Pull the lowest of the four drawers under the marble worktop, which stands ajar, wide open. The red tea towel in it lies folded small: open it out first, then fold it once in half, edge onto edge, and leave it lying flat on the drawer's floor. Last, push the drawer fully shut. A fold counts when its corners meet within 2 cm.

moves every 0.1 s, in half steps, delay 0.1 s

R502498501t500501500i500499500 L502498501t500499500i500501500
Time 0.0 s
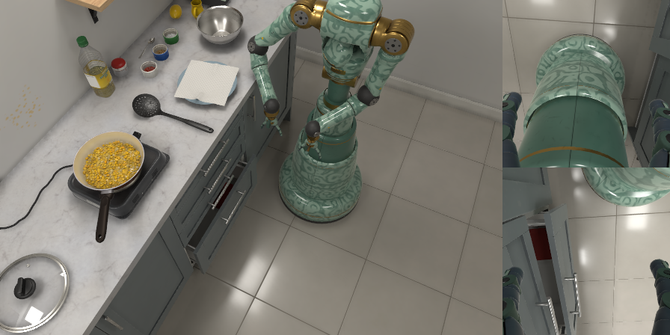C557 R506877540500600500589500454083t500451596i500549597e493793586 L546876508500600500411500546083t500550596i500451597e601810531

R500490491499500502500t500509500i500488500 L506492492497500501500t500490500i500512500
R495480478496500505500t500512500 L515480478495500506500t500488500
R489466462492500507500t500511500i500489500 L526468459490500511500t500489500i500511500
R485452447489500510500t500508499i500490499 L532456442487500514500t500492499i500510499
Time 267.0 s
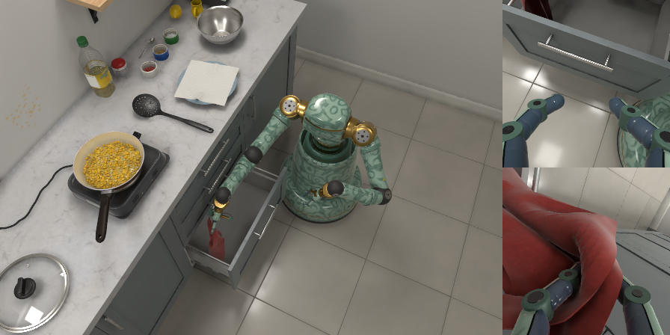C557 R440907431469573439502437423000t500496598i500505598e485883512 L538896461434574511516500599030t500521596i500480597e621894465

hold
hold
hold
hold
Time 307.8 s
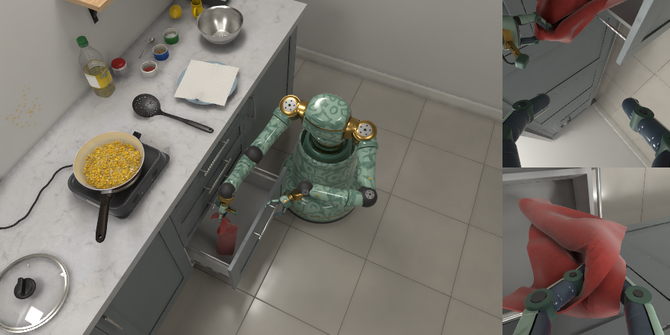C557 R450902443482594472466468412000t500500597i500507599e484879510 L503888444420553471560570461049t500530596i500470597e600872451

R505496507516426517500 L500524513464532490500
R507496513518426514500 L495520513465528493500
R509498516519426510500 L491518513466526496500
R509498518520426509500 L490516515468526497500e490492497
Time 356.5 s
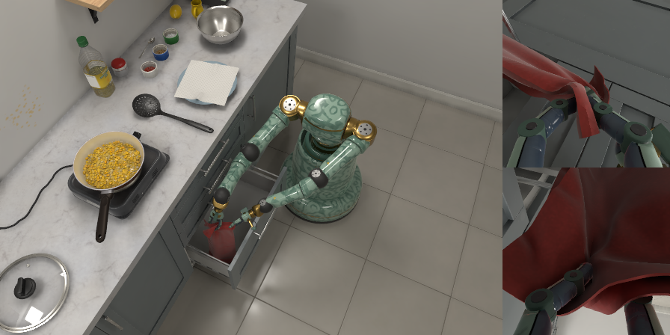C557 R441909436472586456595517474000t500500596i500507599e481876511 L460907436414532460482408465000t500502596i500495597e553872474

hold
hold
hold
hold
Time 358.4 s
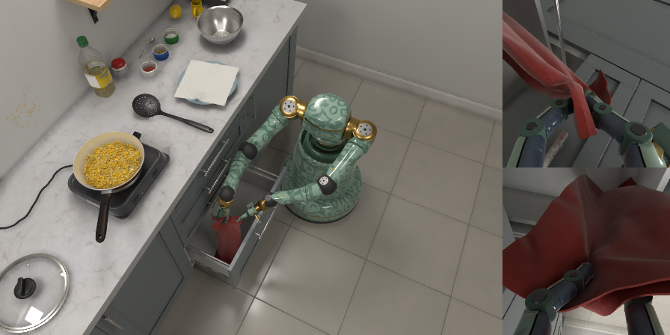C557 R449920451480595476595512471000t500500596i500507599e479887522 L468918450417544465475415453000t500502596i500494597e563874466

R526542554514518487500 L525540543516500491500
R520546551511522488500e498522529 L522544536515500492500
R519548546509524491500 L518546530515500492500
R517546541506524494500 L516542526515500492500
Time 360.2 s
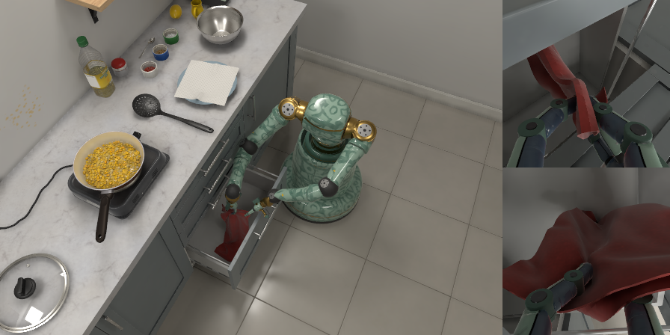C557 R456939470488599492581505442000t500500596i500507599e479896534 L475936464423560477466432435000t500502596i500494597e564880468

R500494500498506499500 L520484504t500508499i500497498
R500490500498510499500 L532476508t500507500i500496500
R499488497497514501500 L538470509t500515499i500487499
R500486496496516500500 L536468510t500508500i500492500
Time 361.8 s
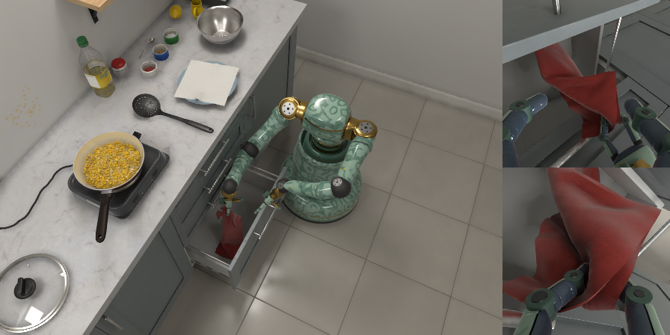C557 R453919459485596477515479403000t500501596i500508599e481894527 L489916459435568465466433434055t500533596i500467597e572861457

R497470485488534493500 L506478489497494494500
R498472487488536493500 L503478490497494494500
R497476489489536492500 L500480491497494494500
R498478487489534492500 L499480493498494495500
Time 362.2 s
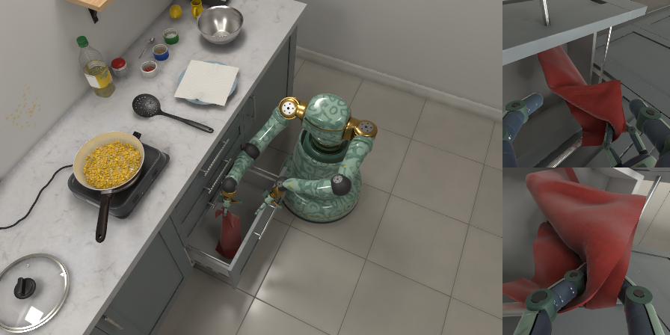C557 R452914456483595473487471405000t500501596i500507599e482893523 L490912457440570460465433434059t500535596i500465597e571856457

R498478487487534491500 L497480492497494494500
R497478489488534489500 L497480492496494495500
R497480489489534490500 L497482494496494495500
R498480490489534490500 L497482492497492494500
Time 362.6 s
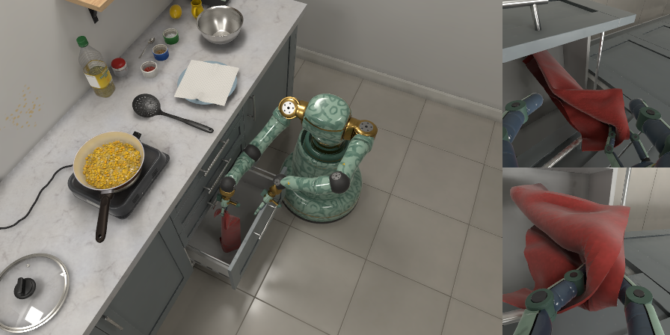C557 R451910453483594469461465415000t500501596i500507599e483891520 L489908455445571456466433434059t500535596i500465597e569853458

R498478490488534489500 L497482492497492494500
R497478489488534489500 L497482494497494494500
R497480489489534490500 L495480493498494495500
R498480490489534490500 L497480492498494495500
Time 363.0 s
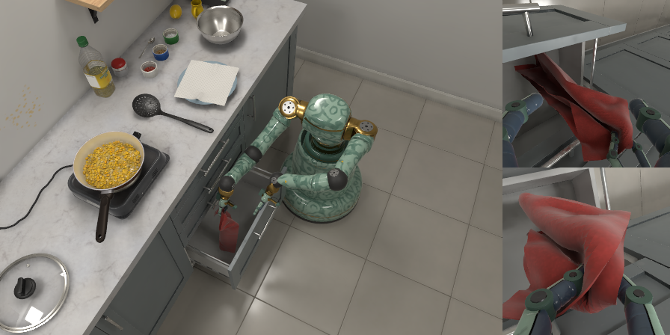C557 R450906450483592466438463431000t500500597i500507599e485890517 L488904453451573452466433434059t500535596i500465597e567850460

R499480488489534490500 L497482492497494494500
R497480489489534490500 L497482492497494494500
R498484490488534489500 L497482494497494494500
R499488493488534489500 L496484495497494494500
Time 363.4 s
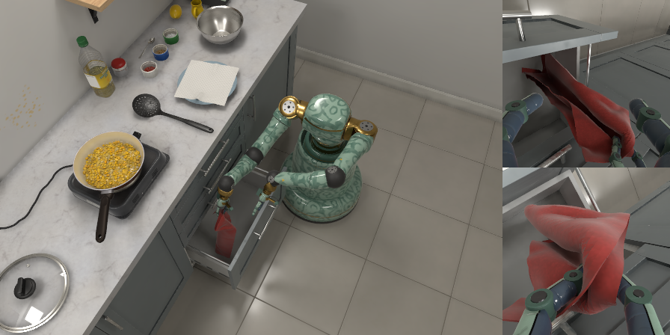C557 R449902448481591463420464453000t500500597i500507599e486888514 L487901451457574448465434434059t500535596i500465597e564848462

R500490496490534488500 L495488493498494495500
R501492498491534486500 L497488494500496496500
R499494497491534486500 L497488494498496495500
R499496497490532488500 L495488493498494495500
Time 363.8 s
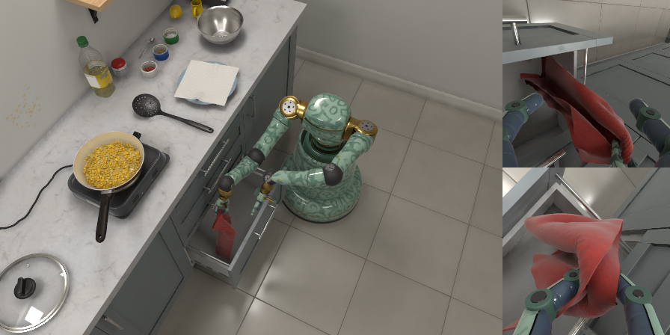C557 R448901447480590461407470477000t500500597i500507599e488888512 L486899449462575446465434433059t500535596i500465597e562847464

R502496496490532488500 L494488494498494495500
R501494498491534486500 L496488495498496495500
R499494497491534486500 L496488495498496495500
R501496498490530488500 L497490494500496496500
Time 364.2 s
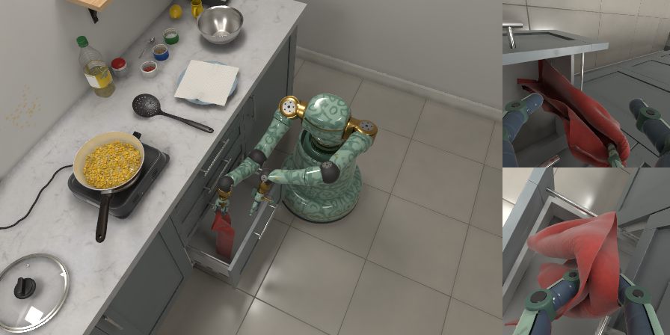C557 R448901445480589460402479503000t500500597i500507599e490888510 L484897448468576444465435432059t500535596i500465597e559847466

R500496500493522492500 L498492495499496497500
R503496499495518493500 L499494497499498497500
R502496501495526488500
R502498501491538484500
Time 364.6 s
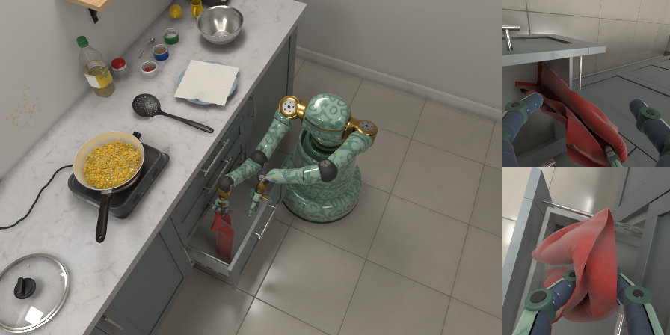C557 R448900445479589460403488522000t500500597i500506599e491888509 L483896447470577443464436432059t500535596i500465597e558847467

R502498501488548480500
R502496501487552477500
R502496501488554476500
R504498502486558475500
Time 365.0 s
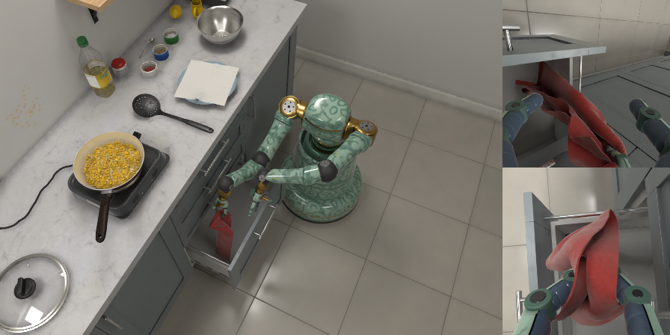C557 R448900445479589460418507557000t500500597i500507599e494888507 L483896447470577443464436432059t500535596i500465597e558847467

R504498502484560474500
R501498503485560472500
R502496501485562472500
R504498502487562473500
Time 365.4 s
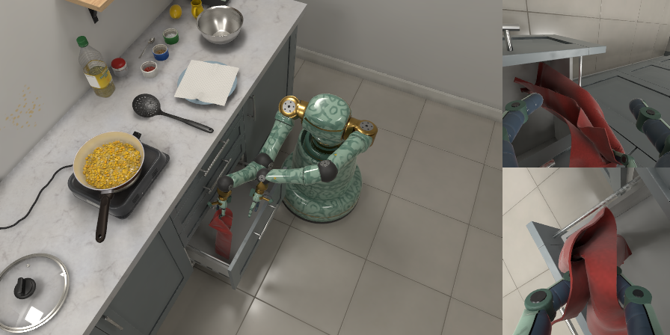C557 R448900445479589459455528585000t500500597i500507599e497887504 L483896447470577443464436432059t500535596i500465597e558847467

R504498502486558475500
R502498501487554477500
R502496501489550478500
R502496501488546480500
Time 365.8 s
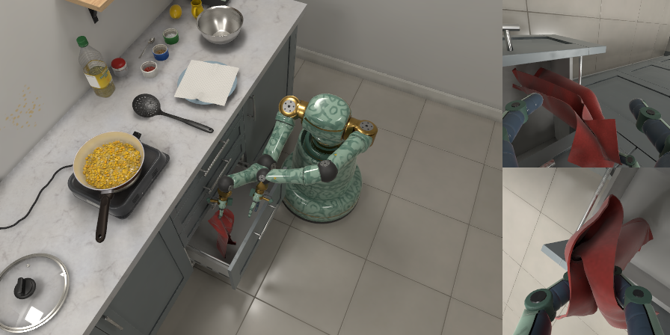C557 R448901445479589460499541591000t500500597i500507599e500886502 L483896447470577443464436432059t500535596i500465597e558847467

R504496502491538484500
R504498502493530487500
R502498501497516492500
R502496501499506497500
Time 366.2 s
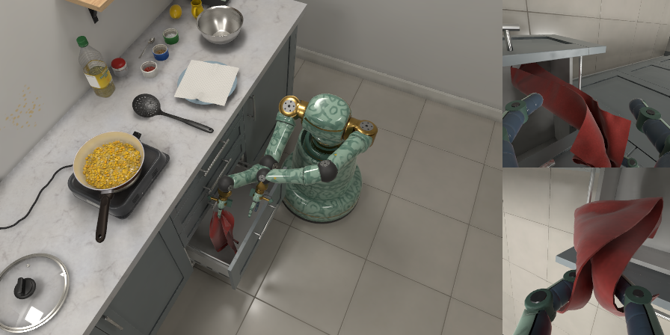C557 R448901445479589460523544587000t500500597i500507599e502885501 L483896447470577443464436432059t500535596i500465597e558847467

hold
R504498502
hold
hold
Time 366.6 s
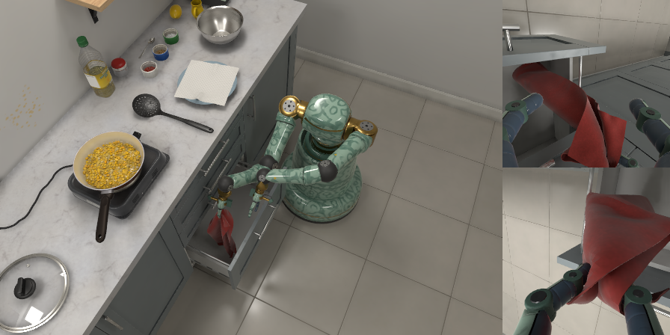C557 R448900445479589460524544586000t500500597i500507599e502885501 L483896447470577443464436432059t500535596i500465597e558847467

hold
hold
hold
hold
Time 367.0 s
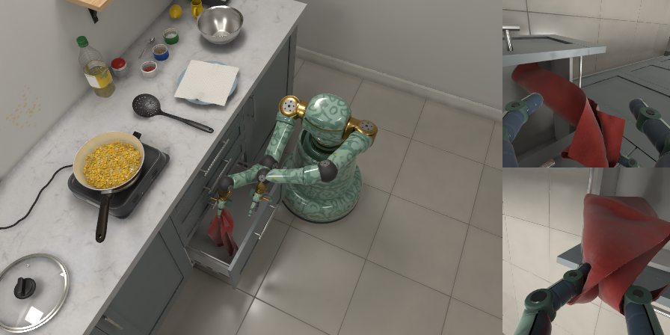C557 R448900445479589460523544587000t500500597i500507599e502885501 L483896447470577443464436432059t500535596i500465597e558847467

hold
hold
hold
hold
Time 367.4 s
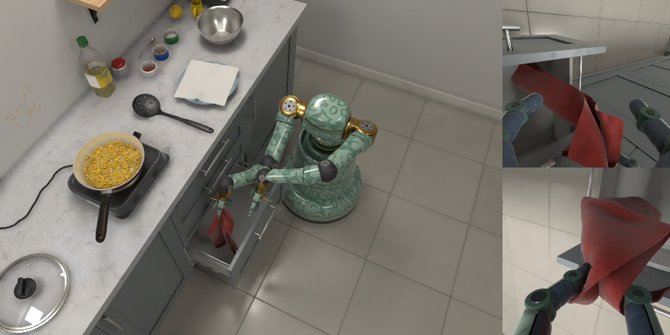C557 R448900445479589460523544587000t500500597i500507599e502885501 L483896447470577443464436432059t500535596i500465597e558847467

hold
hold
hold
hold
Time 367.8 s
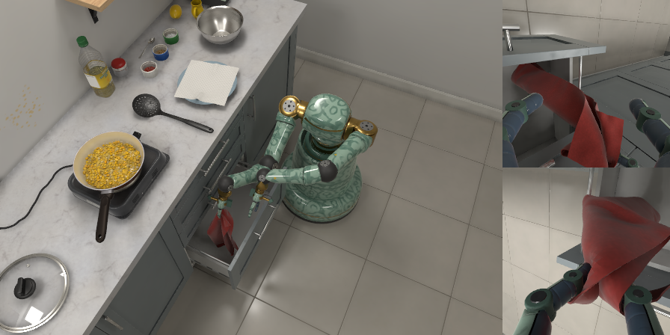C557 R448900445479589460523544587000t500500597i500507599e502885501 L483896447470577443464436432059t500535596i500465597e558847467

hold
hold
hold
hold
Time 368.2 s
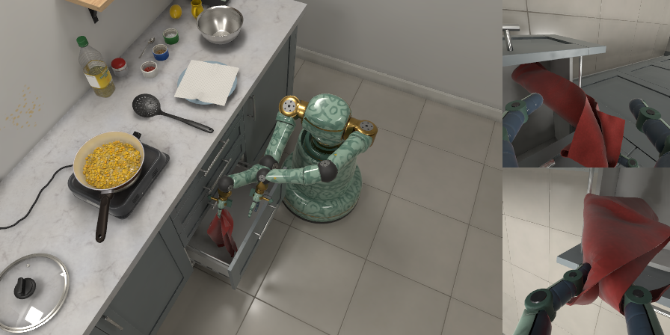C557 R448900445479589460523544587000t500500597i500507599e502885501 L483896447470577443464436432059t500535596i500465597e558847467

hold
hold
hold
hold
hold
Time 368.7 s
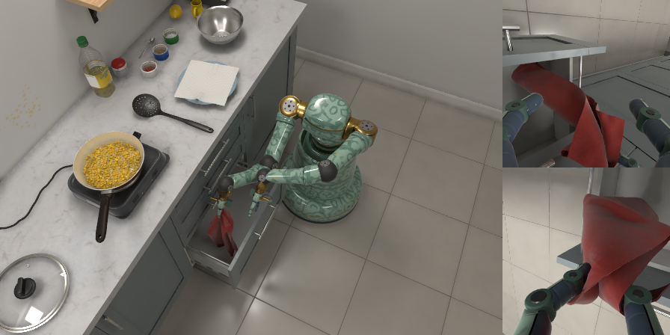C557 R448900445479589460523544587000t500500597i500507599e502885501 L483896447470577443464436432059t500535596i500465597e558847467

hold
hold
hold
hold
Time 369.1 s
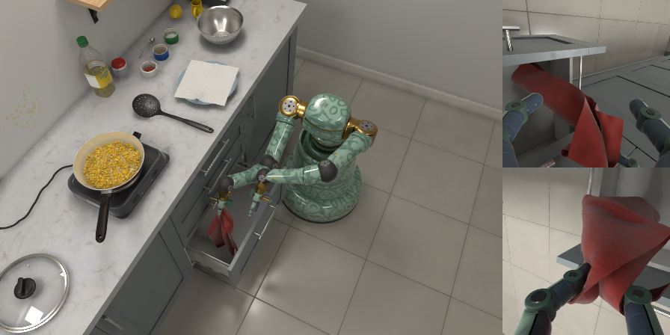C557 R448900445479589460523544587000t500500597i500507599e502885501 L483896447470577443464436432059t500535596i500465597e558847467

hold
hold
hold
hold
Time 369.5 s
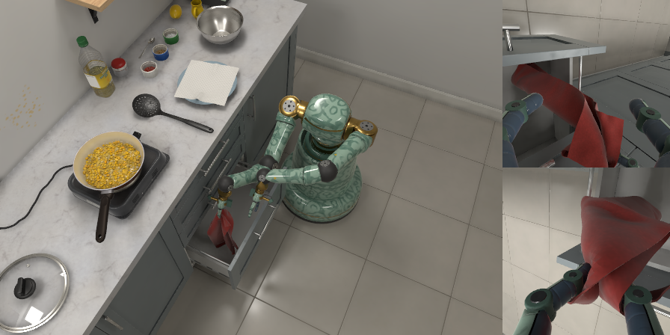C557 R448900445479589460523544587000t500500597i500507599e502885501 L483896447470577443464436432059t500535596i500465597e558847467

hold
R497498494496504500500 L492488494493504505500
R492500485490510497500 L482476486487510511500
R487502477488516496500 L478470482485512515500
R483502473487518495500 L476470481483512516500
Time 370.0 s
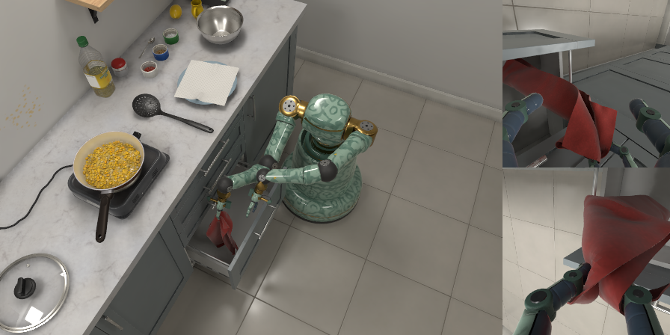C557 R446901442478587457530548582000t500500597i500507599e501883500 L480892444462570440465429439059t500535596i500465597e558846467

R479504471485520494500 L475466482480514517500e497490505
R478506468484520496500 L474462484480516517500e495492504
R478510468484518496500 L473460486479518514500
R480514469484516496500 L475460487479518514500
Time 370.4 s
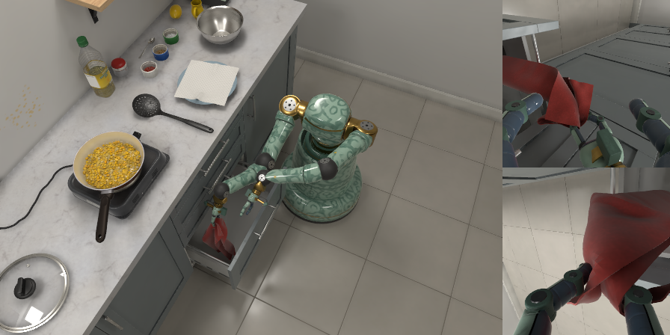C557 R441903434475583450543556571000t500500596i500507599e497877500 L473884440448556435468417455059t500535596i500465597e557844468

R484514475486514497500 L476456490477520513500
R490516481488510498500 L475454491477522513500
R495516488494506499500 L475454496477524510500
R499514497497502501500 L476456499477524510500
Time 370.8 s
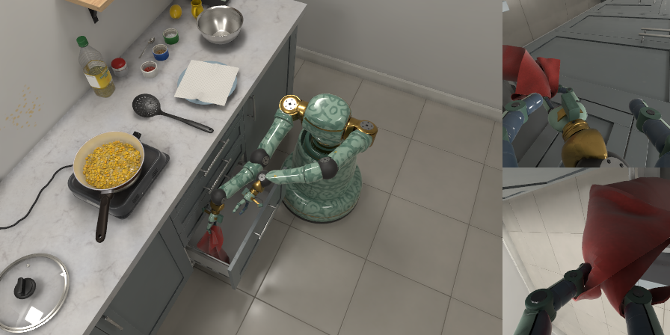C557 R437907429472579446550560563000t500500596i500507599e490869501 L467875438433539437469408475059t500535596i500465597e558842468

R504514505 L477456501476526508500
R508516506 L480456503475526505500
R512514515 L483458507476528503500
R519514528504500497500 L484460509474528502500
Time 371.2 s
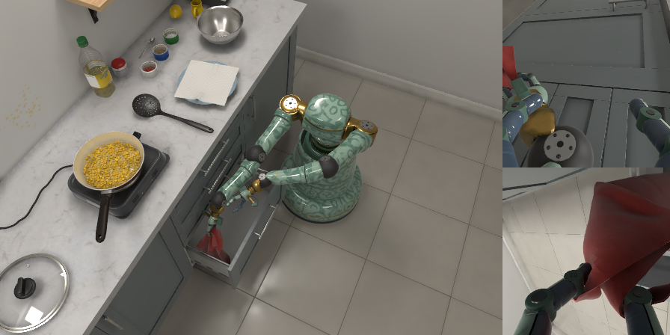C557 R437911429472579445549561562000t500500596i500507599e491871501 L462865438420526446470405498059t500535596i500465597e558841468

R525512534505500498500 L485464510473528499500
R526506536505500498500 L488466514475528496500
R528504537505498498500e539540498 L490470515474526493500
R527502539508498497500 L492474516472526492500
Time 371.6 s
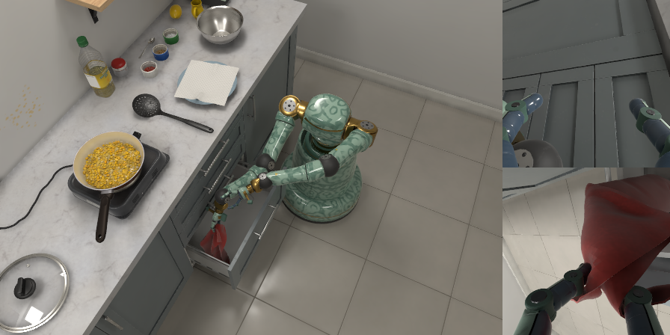C557 R442914437474582448550557565000t500500596i500507599e501885501 L458858441411519459470408523059t500535596i500465597e558838469

R529504540508498497500 L497478514474526489500
R530506541508496497500 L500482513473526486500
R532506542510494498500 L502484513474524484500
R532508542510494498500 L503488511475522482500
